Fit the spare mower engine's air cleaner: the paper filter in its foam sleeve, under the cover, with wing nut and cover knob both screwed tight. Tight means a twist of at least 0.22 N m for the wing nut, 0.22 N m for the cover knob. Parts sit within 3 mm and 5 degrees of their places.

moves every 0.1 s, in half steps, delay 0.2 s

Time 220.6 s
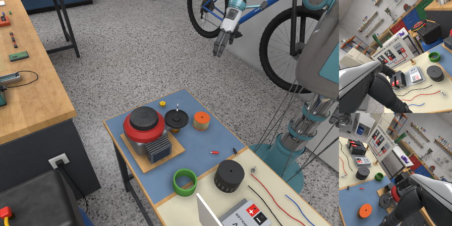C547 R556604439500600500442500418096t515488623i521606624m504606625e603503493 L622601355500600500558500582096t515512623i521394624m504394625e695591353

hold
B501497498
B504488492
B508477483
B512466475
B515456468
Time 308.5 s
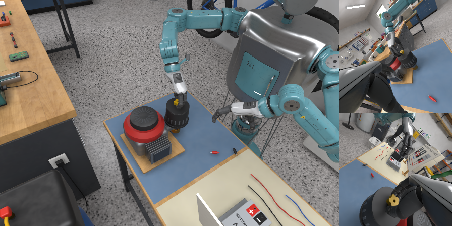C547 R514658416500600501517501402027t515526624i521567626m504569626e511607511 L562646376490599503594510469096t515521618i521385619m504384620e648638348

R498500500500586502500t501512497e502482492
R498500500500592502500e503490472
R498500500500602502500e506490450
R498502500500610502500e511492429
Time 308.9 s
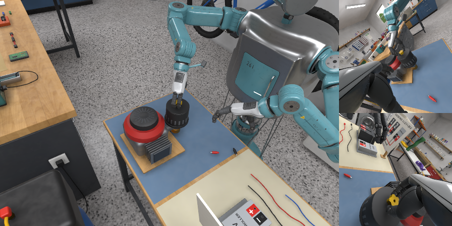C547 R514658416500600501456501410026t516526624i521567626m504567625e511602509 L562646376490599503594510469096t515521618i521385619m504384620e648638348

R498502500500616502500e519494412
R500500502500618502500e528500402
R500500502500618502500e534504401
R500502502502616500500e542492401
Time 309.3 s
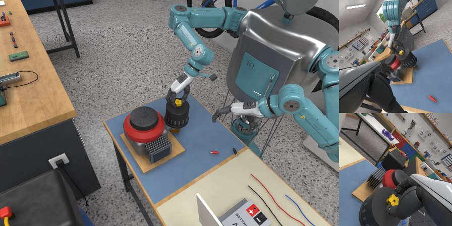C547 R514658416500600500408500460026t516526624i521566626m504567625e513601498 L562646376490599503594510469096t515521618i521385619m504384620e648638348

R499502504502616500500e550472405
R501502504502618500500t500507499i500494499m500497499e558460411
R501500504502618500500t500501500i500499500m500499500e561476418
R501500502500596500500t499499500i500501500m500501500e549496440
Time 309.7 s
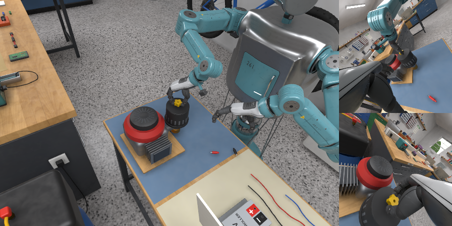C547 R513658416500600500409500541026t516526624i521566626m504567625e521599478 L562646376490599503594510469096t515521618i521385619m504384620e648638348

R502500500500552500500t499499500i500502500m500502500
R502500500t500499500i500502500m500503500
Rt500498500i499502500m500503500
Rt500493500i499508500m500507500
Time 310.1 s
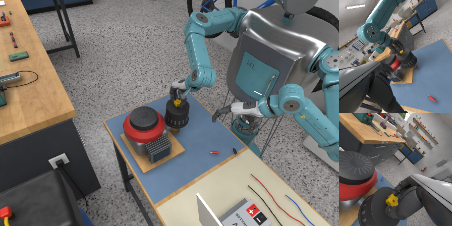C547 R513657416500600500444500583031t516523625i522569626m504569625e530597465 L562646376490599503594510469096t515521618i521385619m504384620e648638348

Ri499508499
Rt499497500i500505500
R500500500500494500500i500501500
R499500498500458500500e489470520
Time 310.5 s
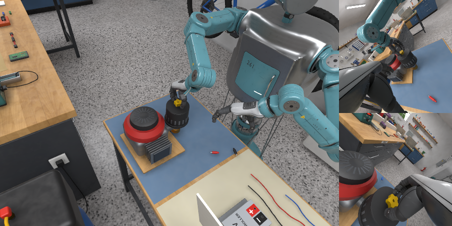C547 R513658416500600501444500583043t516518625i521576625m504575625e530597465 L562646376490599503594510469096t515521618i521385619m504384620e648638348

R499500498500416500500e475452545
R500500502500390500500e459458568
R500498502500384500500
R500502500500384500500
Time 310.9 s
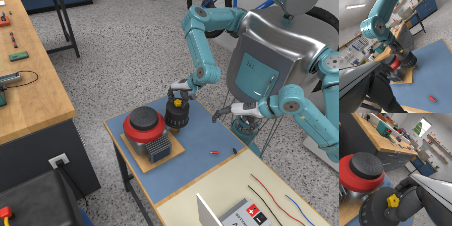C547 R513657416499600500411499545043t515518624i521576626m504576625e526590473 L562646376490599503594510469096t515521618i521385619m504384620e648638348

R500500498500384498500e459482593
R502500500500384498500e462490598
R502498500499384498500e466502601
R500500500499388498500e472514592
